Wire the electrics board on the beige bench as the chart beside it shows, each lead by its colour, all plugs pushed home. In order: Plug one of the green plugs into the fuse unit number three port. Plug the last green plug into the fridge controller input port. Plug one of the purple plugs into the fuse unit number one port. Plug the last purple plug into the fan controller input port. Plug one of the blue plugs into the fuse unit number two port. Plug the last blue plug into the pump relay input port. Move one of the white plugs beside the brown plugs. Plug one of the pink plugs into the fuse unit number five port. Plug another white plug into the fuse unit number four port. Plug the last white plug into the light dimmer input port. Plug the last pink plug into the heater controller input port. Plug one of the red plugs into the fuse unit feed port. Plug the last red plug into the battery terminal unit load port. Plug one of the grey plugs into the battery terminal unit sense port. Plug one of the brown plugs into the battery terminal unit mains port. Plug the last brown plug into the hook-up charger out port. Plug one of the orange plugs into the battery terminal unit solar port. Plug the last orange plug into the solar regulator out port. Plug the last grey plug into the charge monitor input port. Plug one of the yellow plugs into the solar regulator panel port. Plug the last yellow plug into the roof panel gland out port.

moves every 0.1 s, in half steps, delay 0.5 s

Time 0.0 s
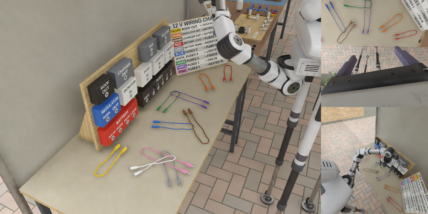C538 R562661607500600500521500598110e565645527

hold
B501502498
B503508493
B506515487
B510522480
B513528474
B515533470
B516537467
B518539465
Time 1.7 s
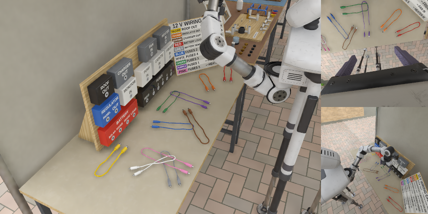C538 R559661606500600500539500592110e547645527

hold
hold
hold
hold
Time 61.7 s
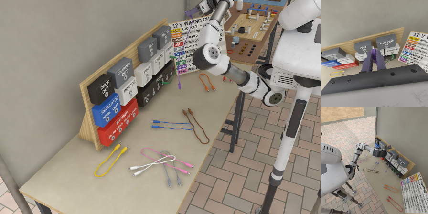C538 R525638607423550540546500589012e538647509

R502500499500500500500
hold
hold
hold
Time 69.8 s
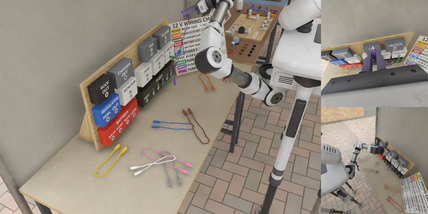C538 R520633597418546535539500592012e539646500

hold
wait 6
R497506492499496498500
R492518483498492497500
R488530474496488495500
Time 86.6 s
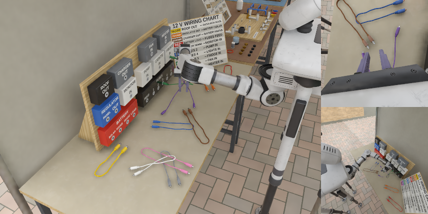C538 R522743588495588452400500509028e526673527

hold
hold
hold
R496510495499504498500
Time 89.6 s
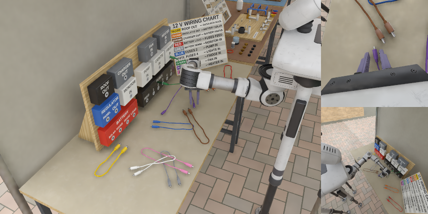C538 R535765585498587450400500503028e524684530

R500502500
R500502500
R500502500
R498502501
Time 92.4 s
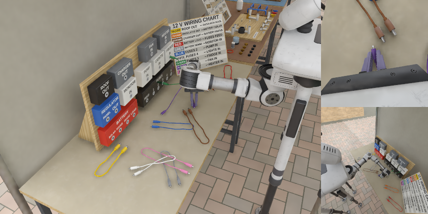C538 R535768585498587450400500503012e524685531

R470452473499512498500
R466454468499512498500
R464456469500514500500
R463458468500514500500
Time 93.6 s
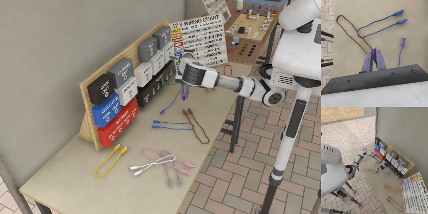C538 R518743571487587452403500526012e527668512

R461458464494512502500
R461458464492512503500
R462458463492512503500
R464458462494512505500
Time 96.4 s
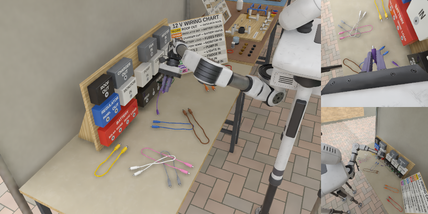C538 R493714548469581450416500554012e537653492

R498498491
R498498491498500501500
R497498490
R499498488500498500500
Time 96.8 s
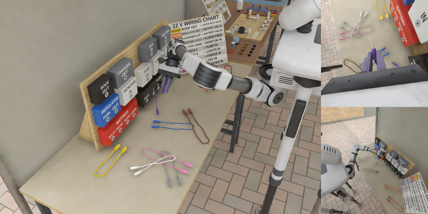C538 R493714546469581450415500553012e537656489

R499498488
R500498490
R497496490
R497496490498500501500
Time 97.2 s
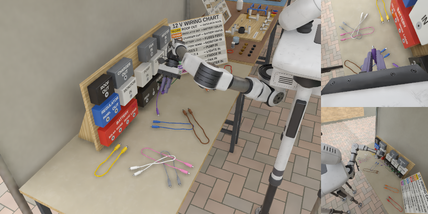C538 R492713544469581450415500553012e537656488

R497498490
R500498490
R500498490
R500498490499498498500
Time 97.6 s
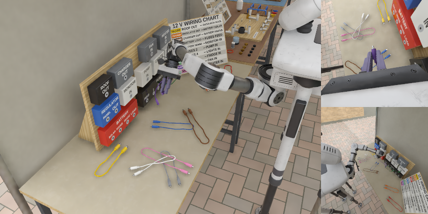C538 R492713542469581450415500552012e538655486

R500498490
R500498490
R500498490
R500498490498500501500
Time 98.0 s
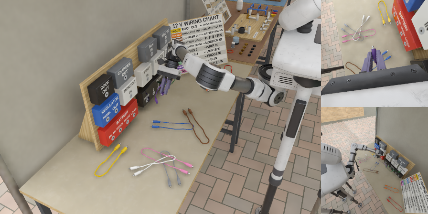C538 R492712540469580449415500552012e539655485

R498498491
R498498491
R497498490500498500500
R498496487
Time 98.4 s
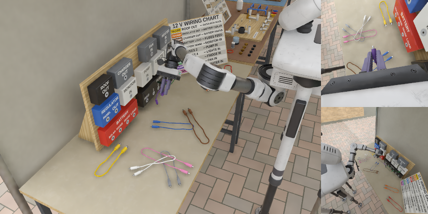C538 R492712538470580449414501551012e540655484

R498496487
R496496488498500501500
R496498488
R498498487
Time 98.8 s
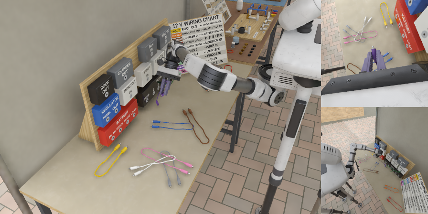C538 R491711537470580448414500551012e540654483

R500498487
R500496487
R500500503
hold
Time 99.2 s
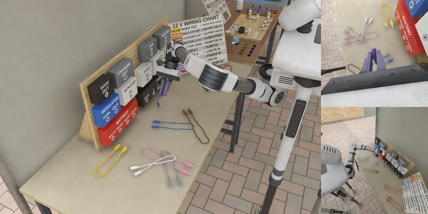C538 R491711535470580448414500550012e541654482

hold
hold
hold
hold
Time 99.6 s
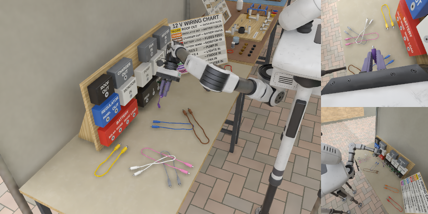C538 R491710533470580448414500550012e542653480

hold
R500500497
R501498494
R498498491
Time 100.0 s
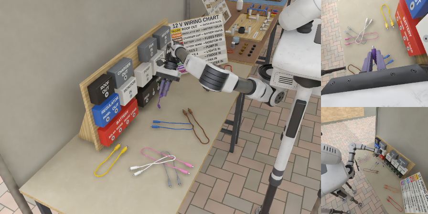C538 R491710534470580448414500550012e542654481

R497498490
R499498488
R499496488
R496496488
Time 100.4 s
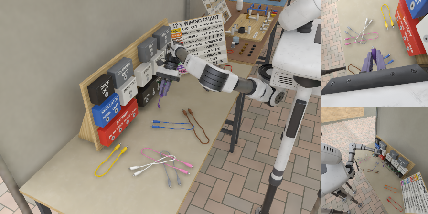C538 R491711534470580448414500550012e542654481

R496496488498498501500
R498498487
R496498485
R496496485
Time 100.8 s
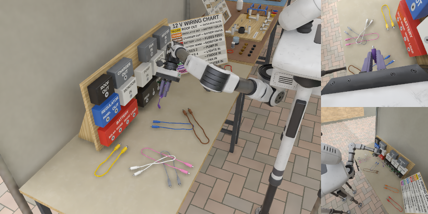C538 R491710532470580448414500550012e542653479

R501500502
hold
hold
hold
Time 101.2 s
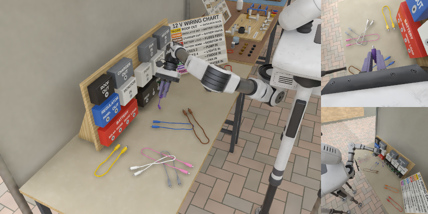C538 R490710530470580448413500550012e543653478

hold
hold
hold
R510502500
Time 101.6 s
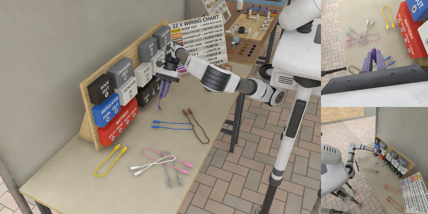C538 R490710531470580448413500550012e543653479

R524504505502500499500
R538506511
R549508516500498497500
R553508518503498498500
R553510518503498498500
R552514516503496498500
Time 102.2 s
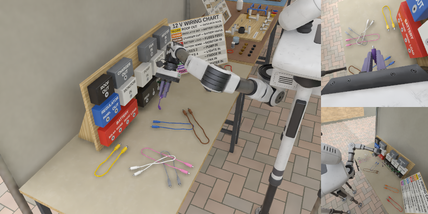C538 R492710531470580448413500550012e543653478

R549518518503492498500
R549522518505490496500
R549524518505490496500
R549526518505490496500
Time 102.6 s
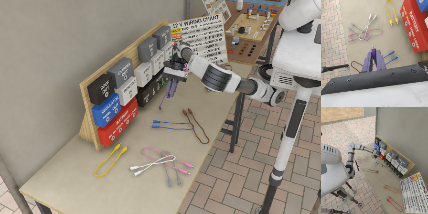C538 R501712534471581449413500549012e544652478

R549526518503490498500
R549526518503490498500
R549524518506488498500
R549522518506488498500
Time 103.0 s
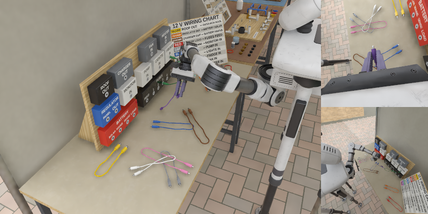C538 R512716537475583449411500545012e543653479

R547520520503490498500
R538518517503492498500
R527514512503494498500
R514508505502496499500
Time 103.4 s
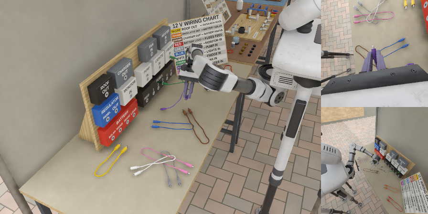C538 R522721541480584450407500538012e541654482

R506502501
hold
hold
R494500505500506500500
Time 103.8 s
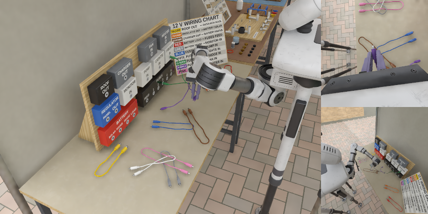C538 R532725545485586451405500531012e539655485

R490500513500514500500
R484502519500522500500
R481504524501528502500
R479506526501530502500
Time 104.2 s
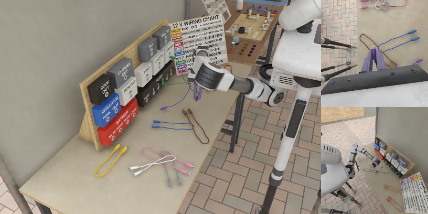C538 R534727546486586452404501529012e538655486

R479504526500532500500
R479504526500532500500
R479504526500530500500
R479502526498530501500
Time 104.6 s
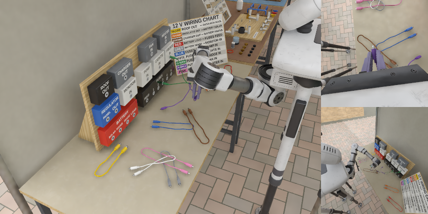C538 R531727549480586454409501540012e537656488

R479502526498530501500
R479502526501530502500
R479502526501532502500
R479502526500532500500
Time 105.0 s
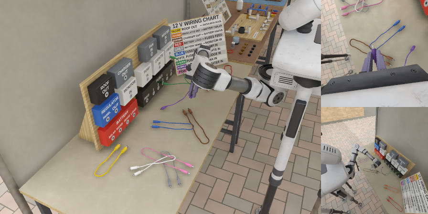C538 R528728554471586459419501558012e536657490

R479502526500530500500
R478504527500530500500
R478506527500530500500
R476512528500530500500e492522496
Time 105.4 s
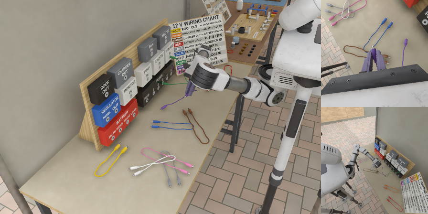C538 R523728559462586466434500575012e535659492

R474520529501532502500e484540495
R474524529501532502500e480554493
R476522531500530500500
R476522531500530500500
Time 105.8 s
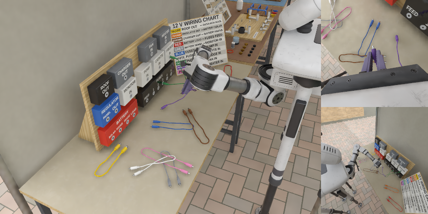C538 R518729565455586475453501588012e534660492

R476522531501530502500
R477524530503530500500
R474522529500530500500
R474522529500530500500
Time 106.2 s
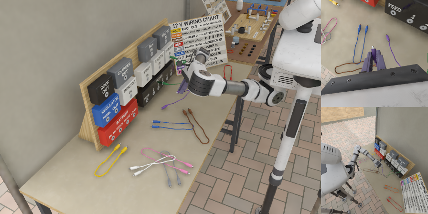C538 R513732571450586487475500597012e531668491

R476524531500532500500e494528495
R474524532500532500500
R473526530502530499500
R470530530502528499500
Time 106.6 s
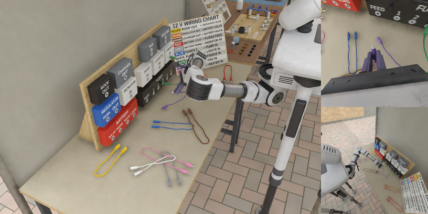C538 R508738578449586498497500600012e529672490

R464534532501526502500
R461540532501522502500
R460542530500518500500
R454532529500514500500
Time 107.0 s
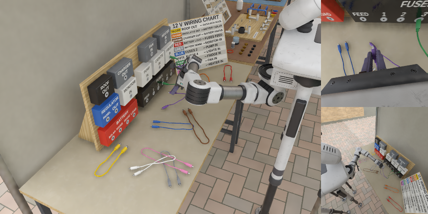C538 R502743586450586511523501597012e528678490

R452518529500508500500
R457508522500504500500
R466502515
R482500509
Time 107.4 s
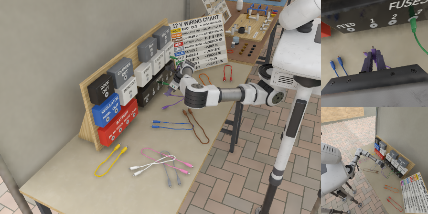C538 R494751592453586520540500592012e526684493

hold
hold
hold
hold
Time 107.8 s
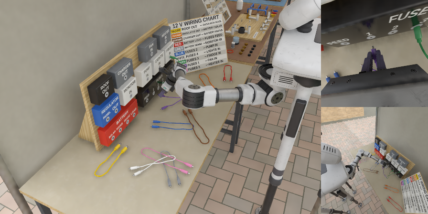C538 R484755598455586523545501589012e524687498

hold
hold
hold
hold
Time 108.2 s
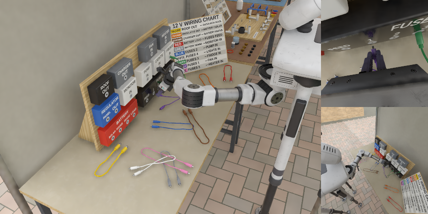C538 R483755599454586523545500589012e524687498

hold
R497498500
R496498501
R494498502
